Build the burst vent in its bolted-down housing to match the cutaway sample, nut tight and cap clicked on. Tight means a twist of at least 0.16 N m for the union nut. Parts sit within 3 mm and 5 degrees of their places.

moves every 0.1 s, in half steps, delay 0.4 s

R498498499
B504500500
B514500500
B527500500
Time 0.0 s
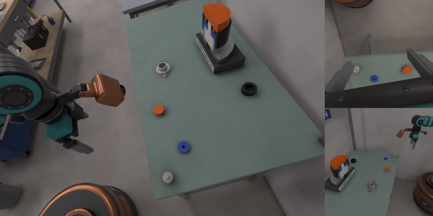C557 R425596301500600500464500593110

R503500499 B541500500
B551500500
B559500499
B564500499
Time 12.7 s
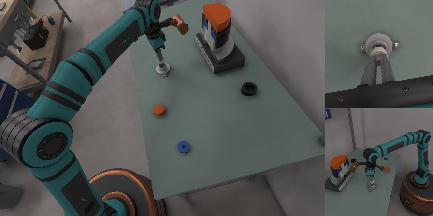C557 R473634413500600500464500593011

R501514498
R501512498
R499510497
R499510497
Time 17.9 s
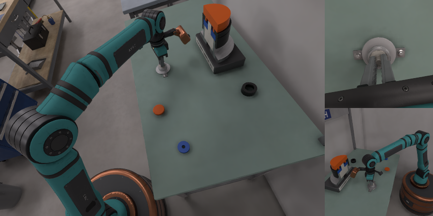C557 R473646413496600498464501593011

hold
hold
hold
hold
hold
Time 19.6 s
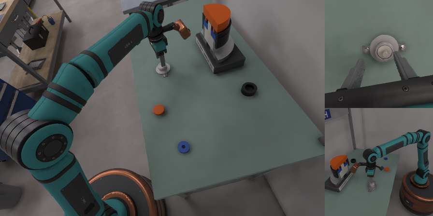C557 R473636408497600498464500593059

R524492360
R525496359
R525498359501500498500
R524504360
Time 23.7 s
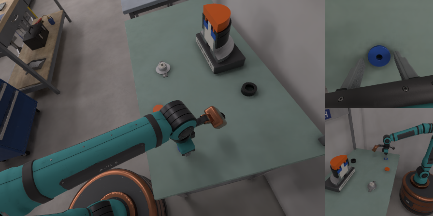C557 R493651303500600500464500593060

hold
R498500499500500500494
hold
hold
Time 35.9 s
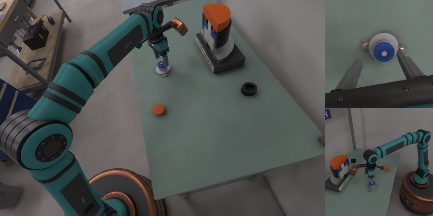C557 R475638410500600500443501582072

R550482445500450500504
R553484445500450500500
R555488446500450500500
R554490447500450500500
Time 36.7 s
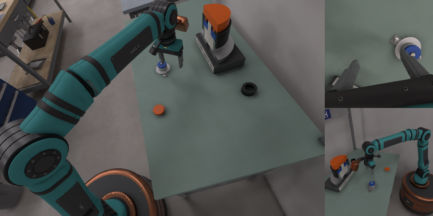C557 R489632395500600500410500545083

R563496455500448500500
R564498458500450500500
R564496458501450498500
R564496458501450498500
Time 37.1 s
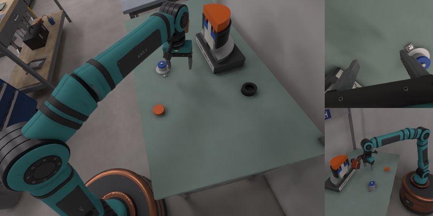C557 R498631388500600500402500519083

R564496458501450498500
R565496460500450500500
R567498461500450500500
R568498462498450499500
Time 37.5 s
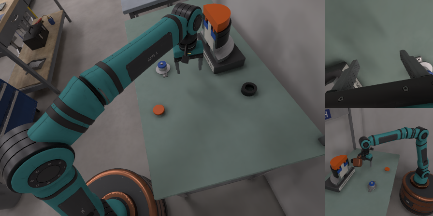C557 R508631381500600500400500492083

R570498463498450499500
R571500466500448500500
R571500470500448500500
R570502472500450500500
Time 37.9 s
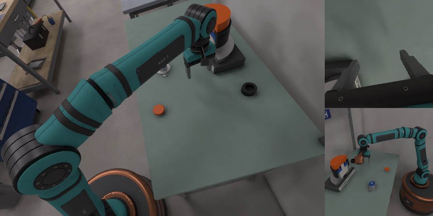C557 R518631375500600501406500465083

R569504474500450500500
R570504472500450500500
R570502472500450500500
R572504476500450500500
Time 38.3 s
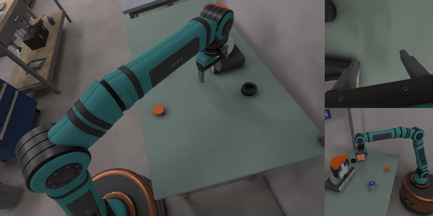C557 R529631370500600500419500441083

R572506477498450499500
R572506480499450497500
R571508482501452498500
R570508484501452498500
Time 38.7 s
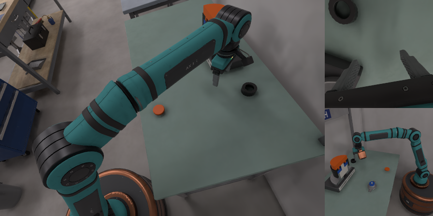C557 R539632366499600501438500422083

R567512486500454500500
R563514489500456500500
R559514491500460500500
R549518493500462500500
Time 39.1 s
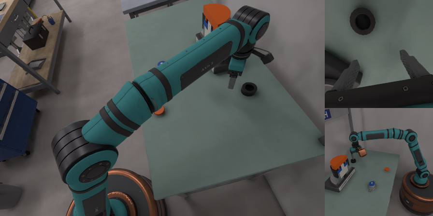C557 R551633364500600500461500408083

R543518492500466500500
R533524493498470499500
R525524496499474497500
R515524497500478500500
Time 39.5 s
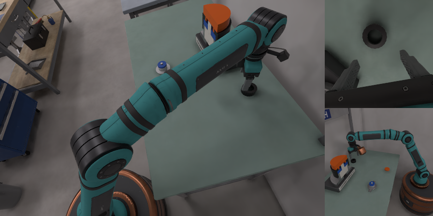C557 R561636362499600500484500401083

R510522499500482500500
R505516496500486500500
R502510496
hold
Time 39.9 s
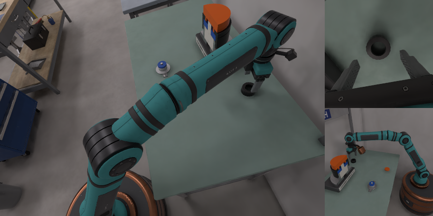C557 R567639361499600500501500400083

hold
hold
R499502497
R499508497500500500497
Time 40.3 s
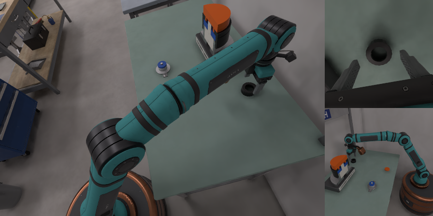C557 R568643361499600500510500400083

R497518496
R496524498
R496530498
R497530496500500500495
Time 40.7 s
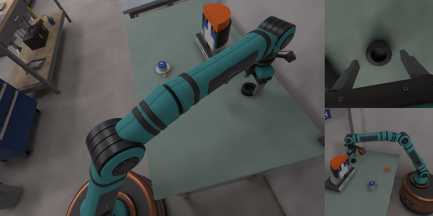C557 R568643361500600500510500401083

R499530497
R499530497
R498524499
R498518499
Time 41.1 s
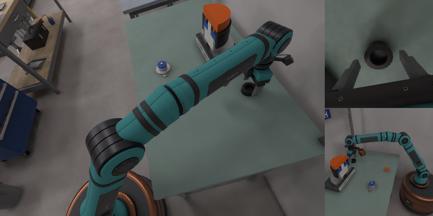C557 R568648361499600500511500401075

R498510499
hold
hold
hold
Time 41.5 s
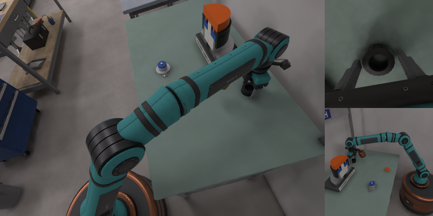C557 R568652361499600499510500401075

hold
R499496497500500500494
hold
R501496498500500500496
hold
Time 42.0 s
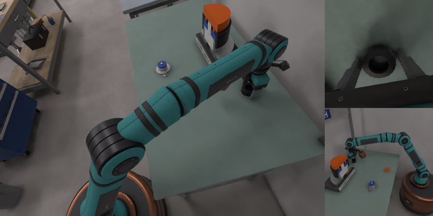C557 R568654361500600500511500401075

R499496497503500499494
hold
R497496496500500500494
R499496497500500500500
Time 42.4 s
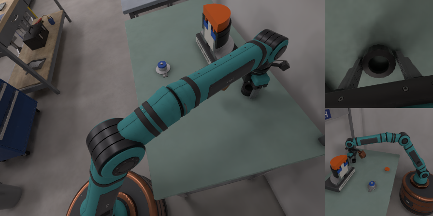C557 R568653361499600499511499401067

R499498497500500500494
hold
R499498497500500500494
hold
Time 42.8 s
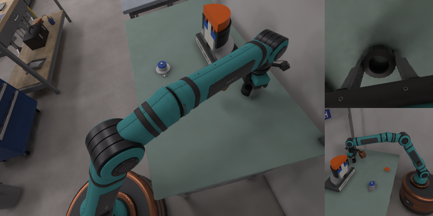C557 R568653361500600500510500401059

hold
R498492499500498500500
R498484499
R496470498500496500500
R495456497500494500500
R488440498500492500500
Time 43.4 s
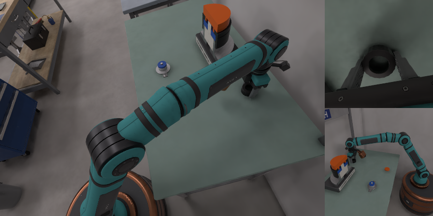C557 R568653361500600500511500401059

R476428498500490500500
R456422501500488500500
R436424501500488500500
R416432509500486500500
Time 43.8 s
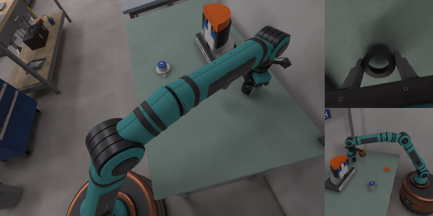C557 R568650361499600500513500401059

R401440514500486500500
R390454522500484500500
R385464526500484500500
R383474532502484501500
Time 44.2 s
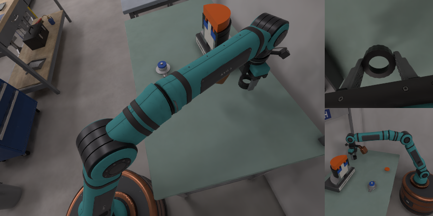C557 R561639362500600500519500402059

R384480537502484501500
R386484538502484501500
R385488540500484500500
R384490542500484500500
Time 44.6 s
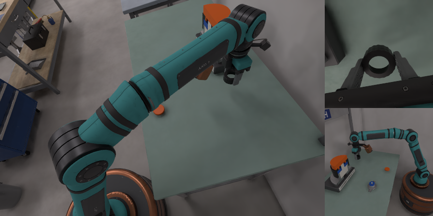C557 R545632365500600499527499404059

R384492546500484500500
R387494552502484501500
R390496556501484503500
R392496560501484503500
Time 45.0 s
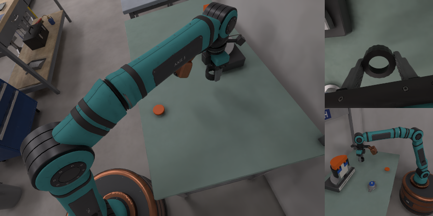C557 R528630372500600500535500406059

R395498563499484502500
R397496567500484500500
R398498570502484501500
R401500573502484501500
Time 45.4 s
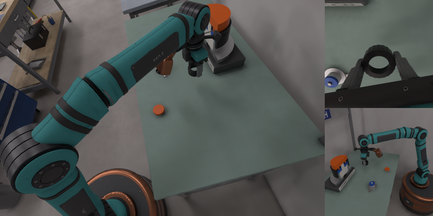C557 R511630380500600500543500410059

R403504577502484501500
R410504578502484501500
R418506579500484500500
R429510573502486501500
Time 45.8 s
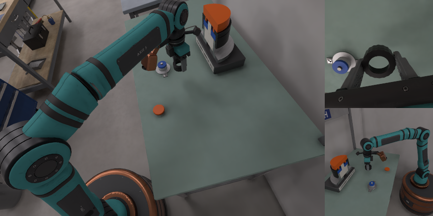C557 R495630390500600499550500413059

R440514568500486500500
R453520557502488501500
R464524544
R476522528502494501500
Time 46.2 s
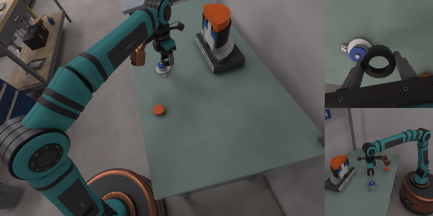C557 R482631403500600499557500418059

R486520513500496500500
R493518505
R496518500500498500500
R496518498
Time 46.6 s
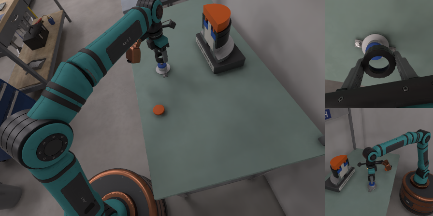C557 R475634412500600500562500421059

R497518496
R499516497
R499514497
R499512497
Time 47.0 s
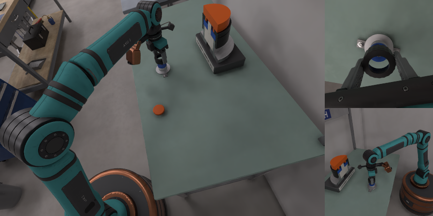C557 R473638413500600500563500422059

R500512496
R498510495
hold
R497502496
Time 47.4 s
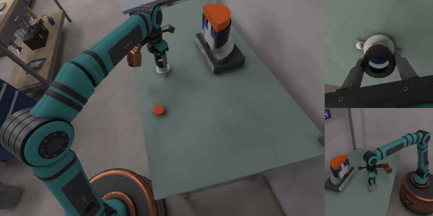C557 R473641413500600500563500423059

hold
R499498497
hold
hold
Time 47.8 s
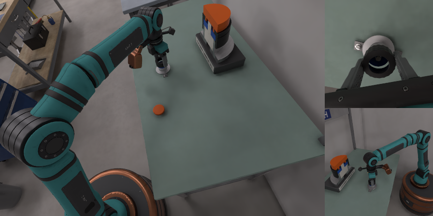C557 R473643413500600500563500423059

hold
R498498499
R497500501
hold
R498500499
R499500497
R499500497
R499500497
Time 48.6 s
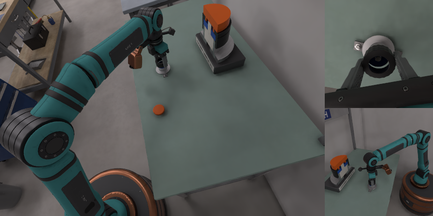C557 R473643413500600500563500423059

R499502497
R498504499
R498506499
R498506499
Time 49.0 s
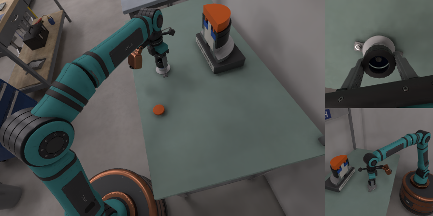C557 R473644413500600500563500423059

R499506497
R499504497
R499504497
R499504497
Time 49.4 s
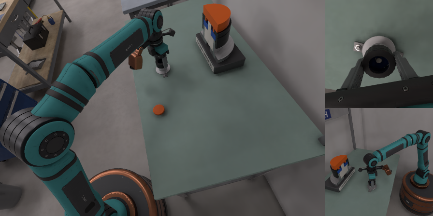C557 R473645413500600500563500423059

R499506497
R499506497
hold
R499506497
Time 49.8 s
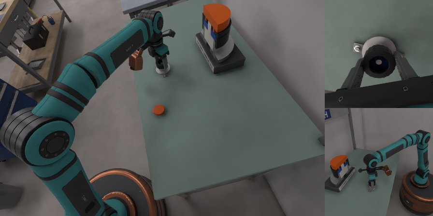C557 R473646413500600500563500423059

R499508497
R499496497
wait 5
R499498497500502500500
R499498497500512500500
R497500496500526500500
R497502496500546500500
R497502496500566500500
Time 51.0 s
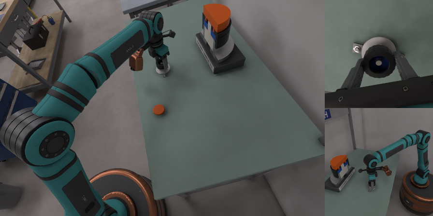C557 R473647413500600500563500423059

R497502496500582500500
R497502496500594500500
R497502496500602500500
R497502496500604500500
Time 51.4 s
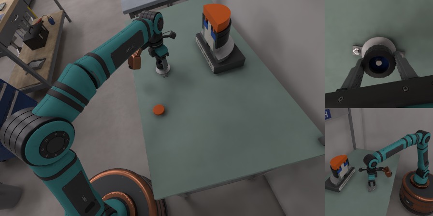C557 R473647413500600500551500414059

R499502497500606500500
R499502497500606500500
R499500497500606500500
R497500496500606500500
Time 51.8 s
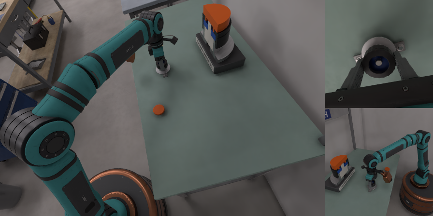C557 R473647413500600500505500400059

R497502496500606500500
R497502496500606500500
R497502496500606500500
R497500496500606500500
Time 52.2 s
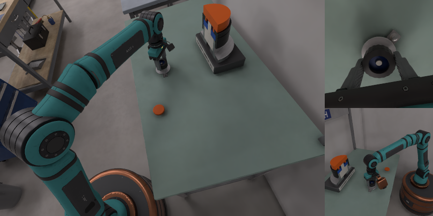C557 R473647413500600500451500413059

R497500496500606500500
R499502497500606500500
R499502497500606500500
R499500497500606500500
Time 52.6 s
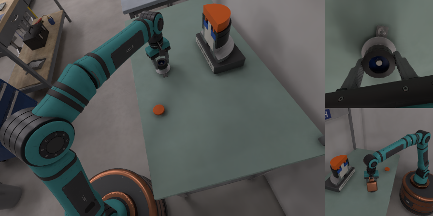C557 R473647413500600500412500452059

R499500497500606500500
R497502496500606500500
R497502496500606500500
R497502496500606500500
